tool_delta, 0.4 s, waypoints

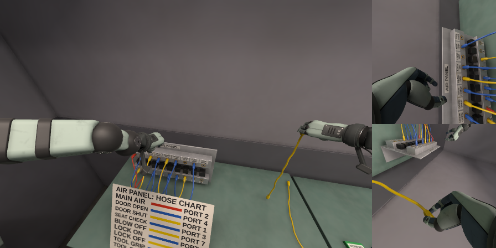R 449 295 371, 24 56 79, -93 -10 36, 4, tips 14 26 104, 13 48 105, 6 38 53, -8 36 47. L -131 389 374, -28 88 38, -71 8 -70, 17, tips 12 -19 105, 13 -60 105, 5 -36 62, -8 -34 55. Base. Camera 1591, 0 57 82, 100 0 0

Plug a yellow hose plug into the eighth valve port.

R501501503500500500497t501511497i502491497m500500500r500500500 L500498501500500500501t500500500m500500501r500500499 B485568435
